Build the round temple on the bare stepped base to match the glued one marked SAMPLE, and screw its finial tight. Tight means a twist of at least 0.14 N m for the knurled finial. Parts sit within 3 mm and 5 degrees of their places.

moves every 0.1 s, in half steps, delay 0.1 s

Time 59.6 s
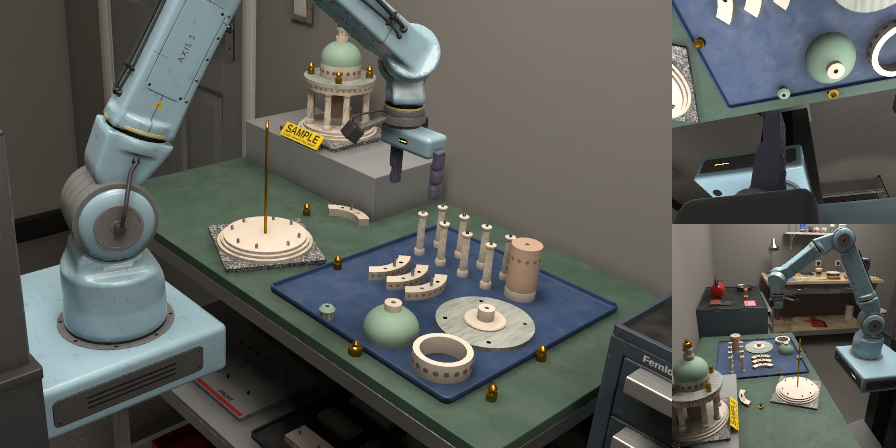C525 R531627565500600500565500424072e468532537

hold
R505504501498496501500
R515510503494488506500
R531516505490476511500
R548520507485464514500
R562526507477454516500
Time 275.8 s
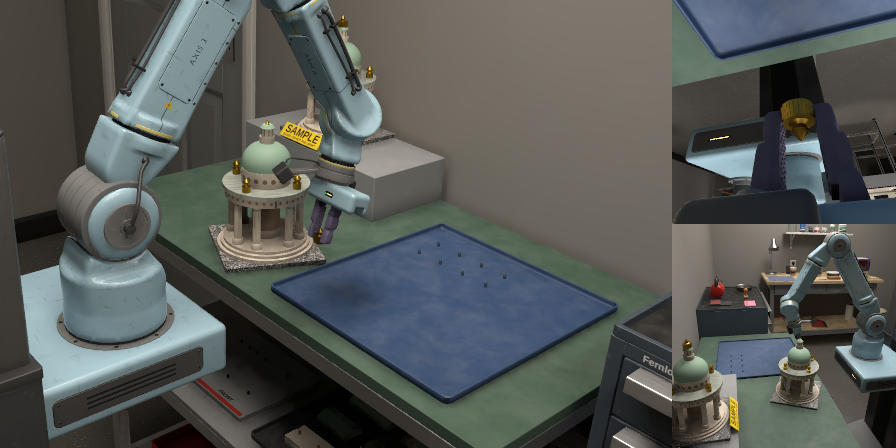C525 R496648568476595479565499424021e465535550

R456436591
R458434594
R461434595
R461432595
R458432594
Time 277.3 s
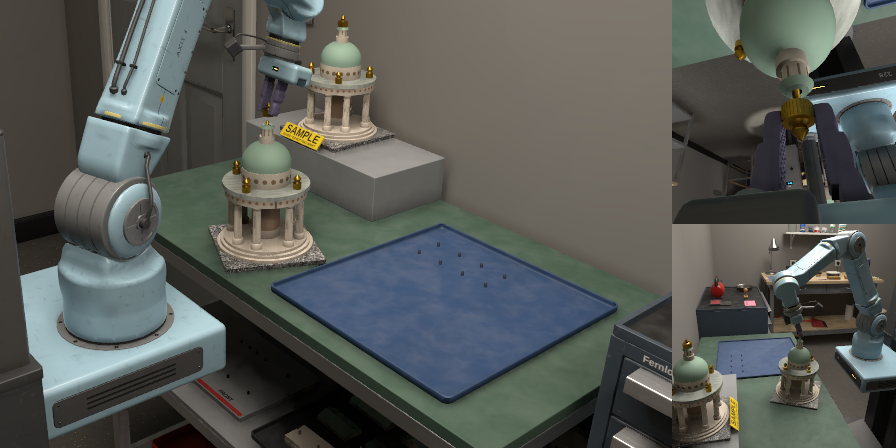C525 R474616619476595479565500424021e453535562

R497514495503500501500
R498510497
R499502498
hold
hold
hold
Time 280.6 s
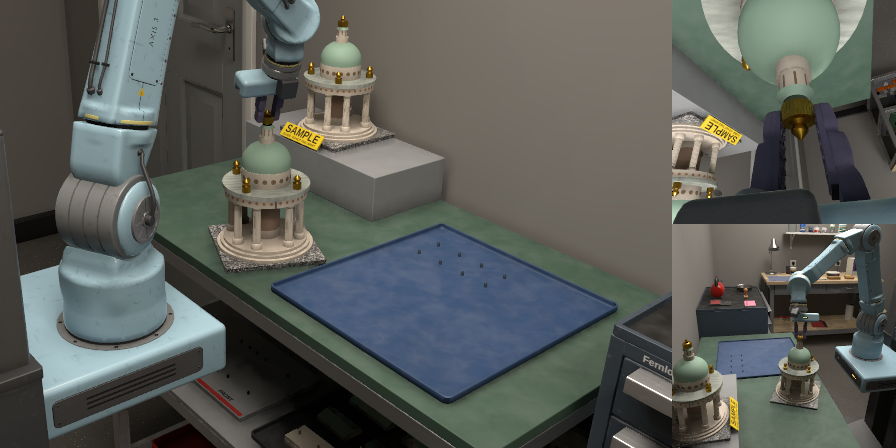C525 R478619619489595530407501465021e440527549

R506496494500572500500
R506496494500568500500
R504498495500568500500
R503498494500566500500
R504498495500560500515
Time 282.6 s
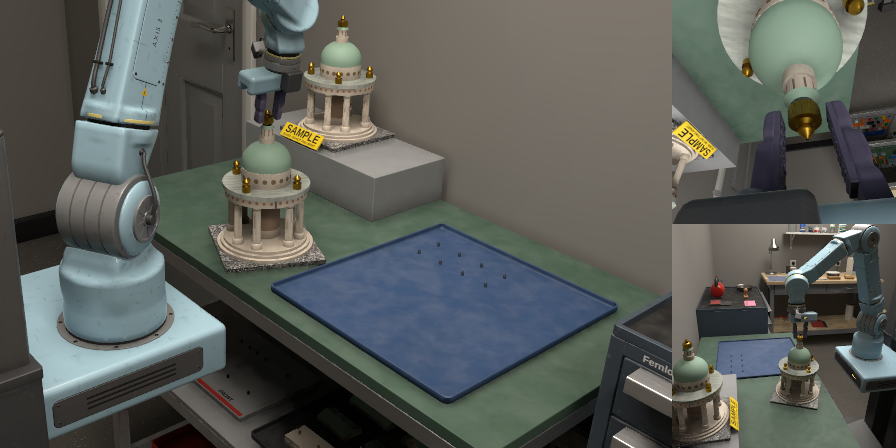C525 R477620620489599507449500414029e444530556

R488504503496390489500
R488504500499390487500
R487502498502390487500
R486500496504388491500
R489500493503392494500
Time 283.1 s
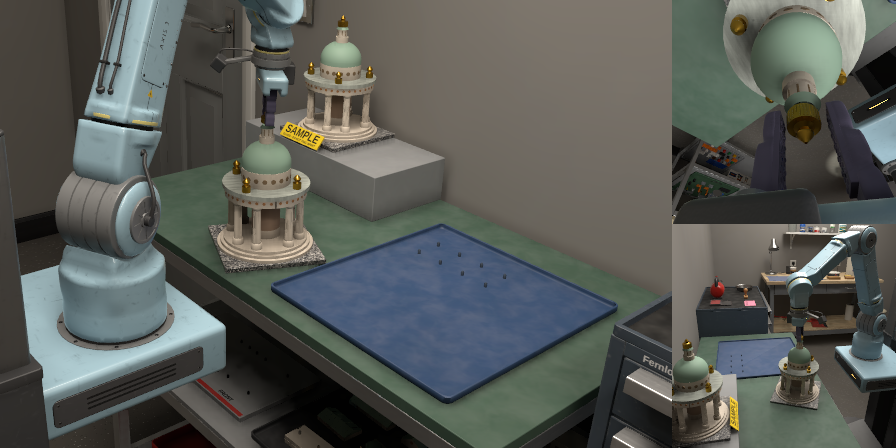C525 R474620620497600499540500408029e445530556

R492500491502392496500
R492500491500396500500
R496500489500396500500
R499500487500396500500
R502500487500394500500
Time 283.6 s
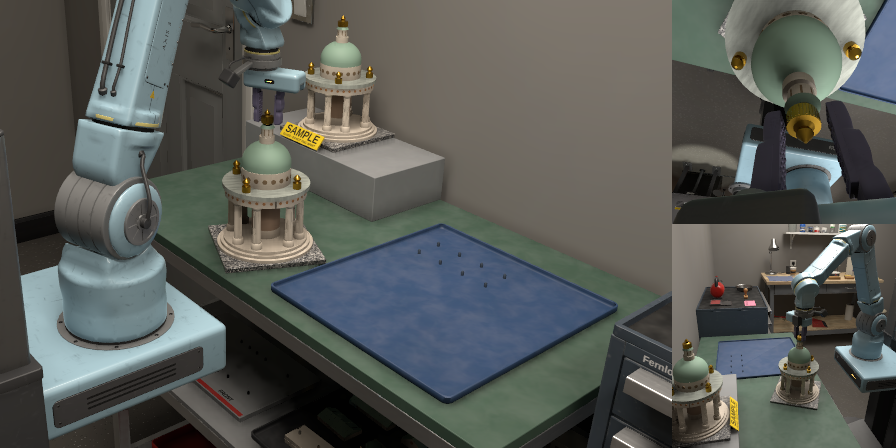C525 R472620617500600499599500484029e447529551

R504502491500394500500
R506500490500394500500
R507500489500394500500
R508500490500396500500
R508500493500398500500
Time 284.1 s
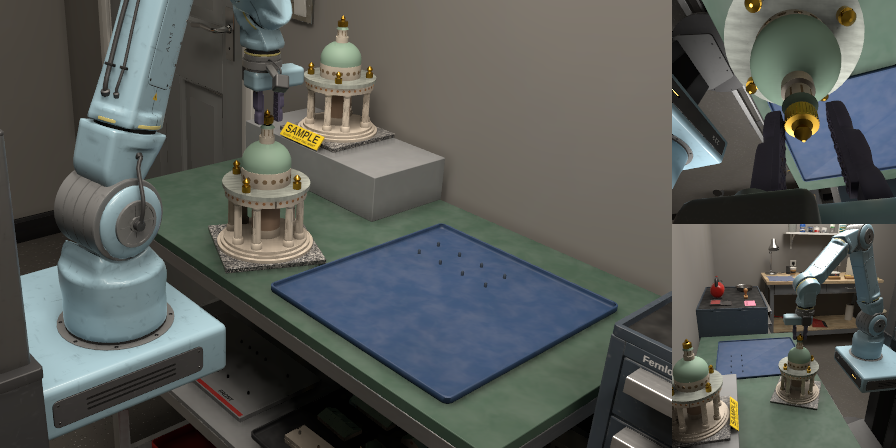C525 R474621615501600499567500574029e450529548

R509500495500400500503
R509502499500398500500
R509502504500408500500
R506500503501448502495
hold
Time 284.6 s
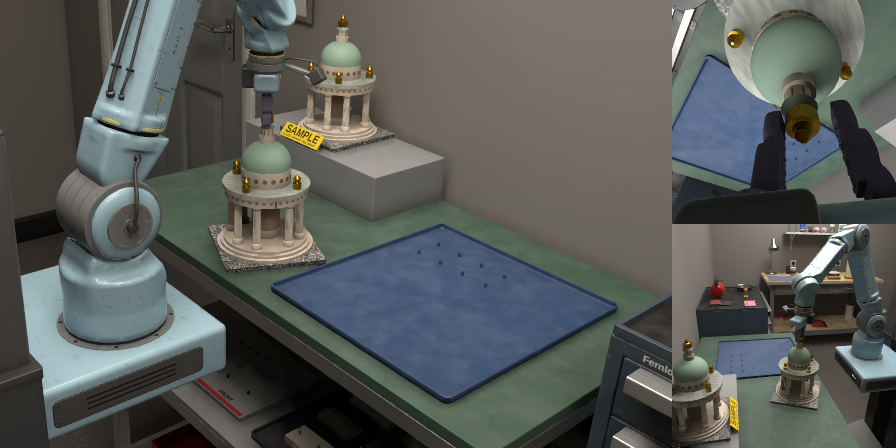C525 R476621614501600500486500599032e454529546

R500500500500498500500
hold
hold
hold
R500500500500500500489
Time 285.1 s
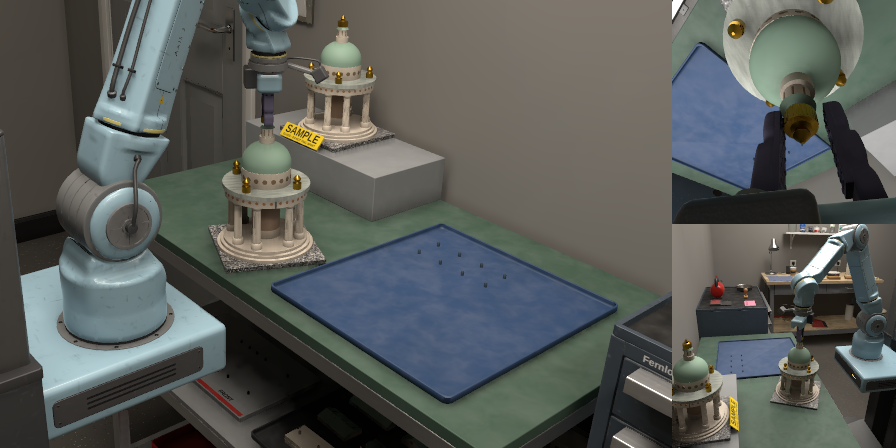C525 R476621614501600500484500599027e454529546

R498498501500508500500
R496498500500544500500
R493500500500582500492
R492500502500600500500
R492500502500604500500
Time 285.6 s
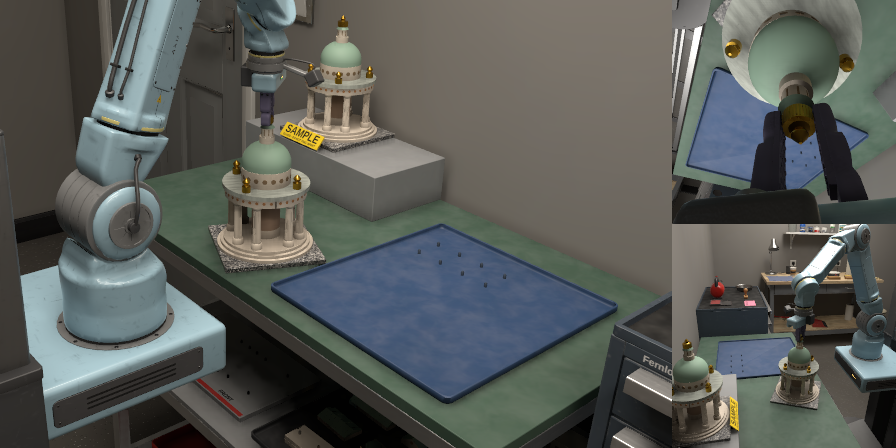C525 R475621615501600500533500594020e452529548

R493500504500606500504
R494500506500604500500
R495500508500604500500
R496498509500602500500
R499498510500604500500
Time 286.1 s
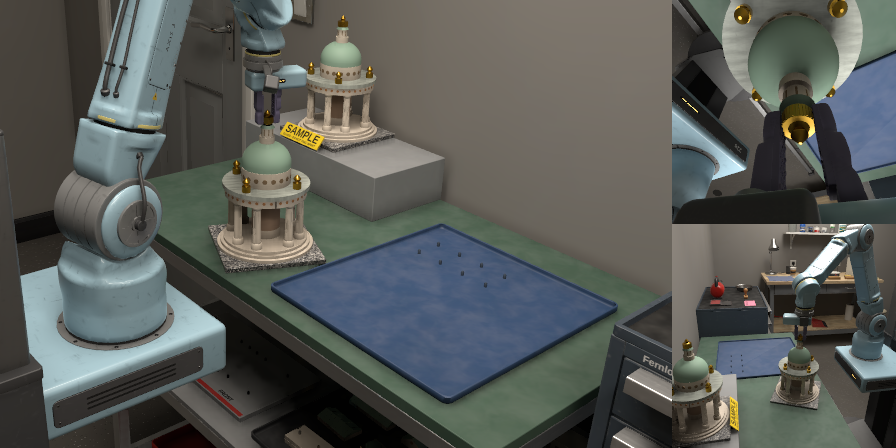C525 R473621616500600499597500525020e448529551

R501498509500606500500
R501498509500608500500
R502498508500608500500
R505498509500610500500
R506498506500608500500
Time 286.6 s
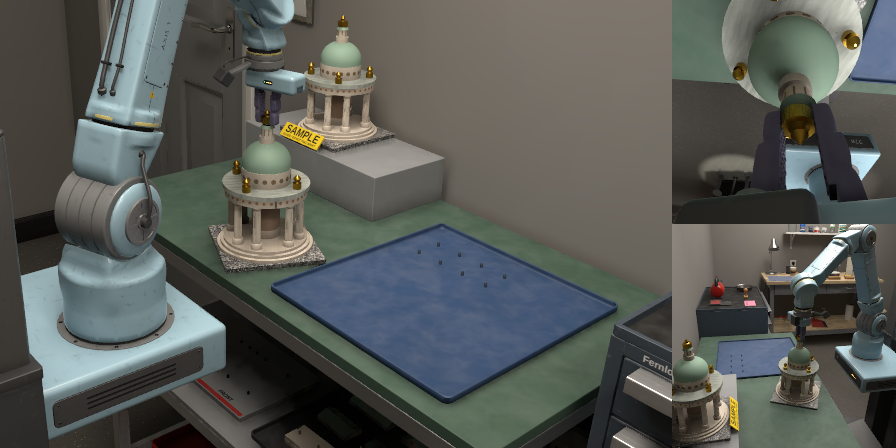C525 R474621619499600499572500431020e445530554

R508498505500608500500
R509498504500608500500
R508498502500606500500
R510498501500608500500
R511500498500608500500
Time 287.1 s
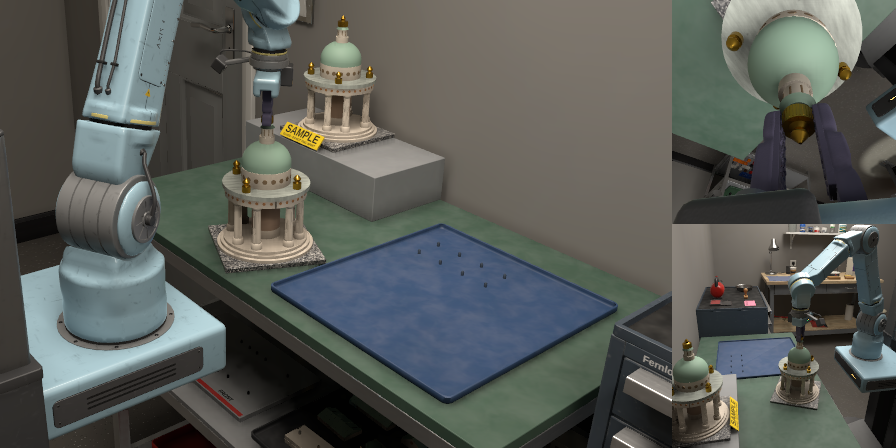C525 R476621619499600500479500402020e442530557

R511500496500608500500
R510500494500610500500
R509500492500608500500
R508500490500610500500
R505500488500610500500e475500505
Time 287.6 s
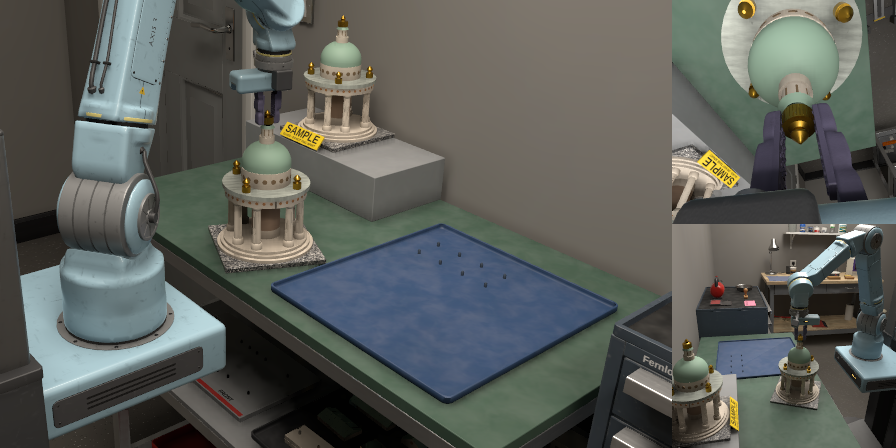C525 R478621618500600501406500467020e438530558

R505500488500608500500
R502500487500608500500
R500500488500594500515
R502500492500556500509
R501500495500518500500
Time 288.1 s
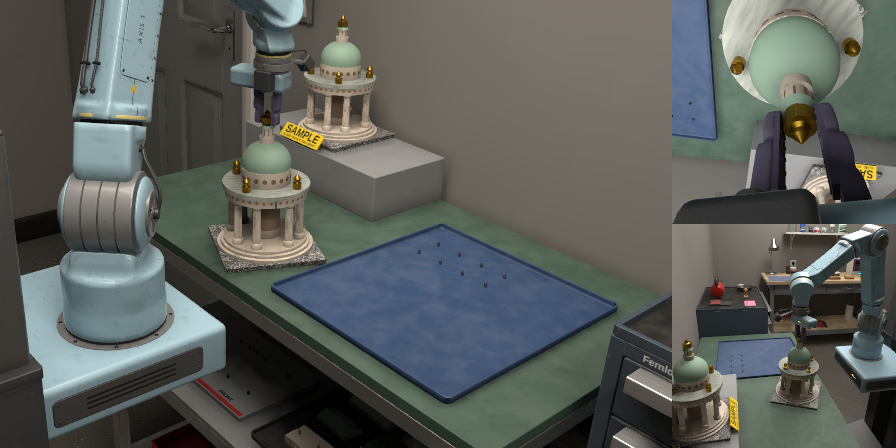C525 R478621615500600501413500549031e433530559

hold
R498500501500486500500
R503500505500448500500
R510500508500412500500
R506500510500396500500
